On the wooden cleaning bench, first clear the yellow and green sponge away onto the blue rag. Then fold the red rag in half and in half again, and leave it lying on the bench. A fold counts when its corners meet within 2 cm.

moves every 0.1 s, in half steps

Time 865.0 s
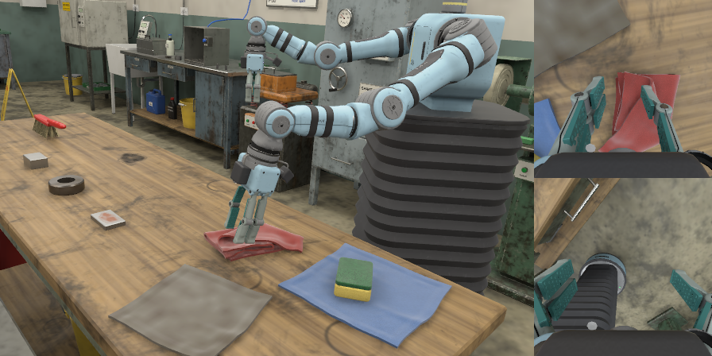C519 R494567634501600502503498600120e551528632 L492602460474596495447490584050e562543488

L498500499497500501500
hold
hold
L503516503497498501497
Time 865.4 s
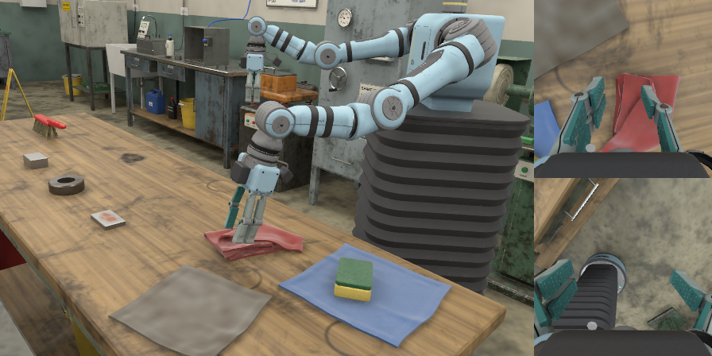C519 R495566634501600502503498600120e551528632 L491602460474596494447491585050e562543488

L506532508494498500495
L506536508493498502500
L504532506493498502500
L503526503
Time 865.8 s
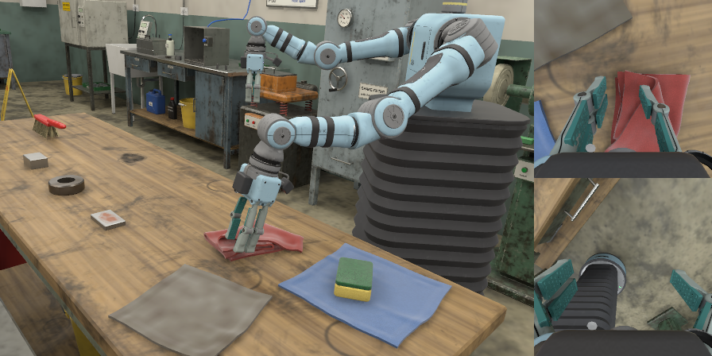C519 R494567634501600502503498600120e551528632 L492608462473596490446494584045e564548490

L503518503497500501489
L501508504499500502500
L496502507503502503488
L495500509505502504500
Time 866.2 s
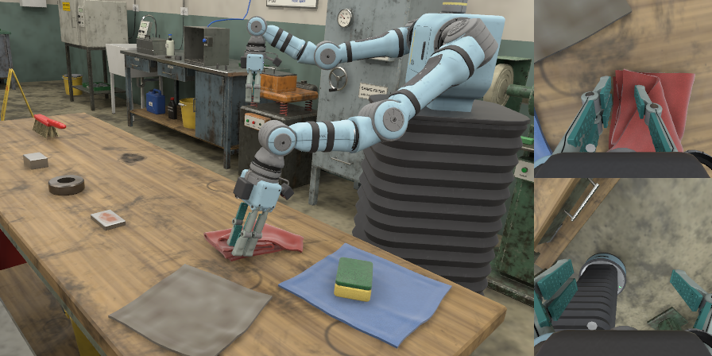C519 R495567634501600502503498600120e551528632 L492611463472595489446494584032e565549491

L495498509507502504490
L496498505511504506500
L496500505512504508491
L498500506514506509500
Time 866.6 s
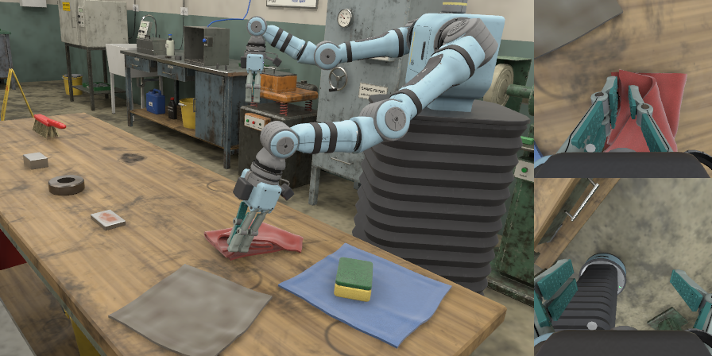C519 R494567634501600502503498600120e551528632 L491611464467595497449485585010e566549489

L499500504514506509495
L497498503508502507500
L499496504
hold
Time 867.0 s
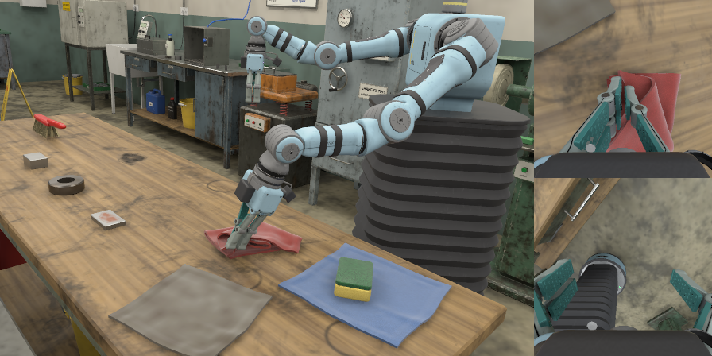C519 R495566633501600502503498600120e551528632 L491611465463593504452478585003e567549488

L499498502
L499492502
L497484501
L497480501
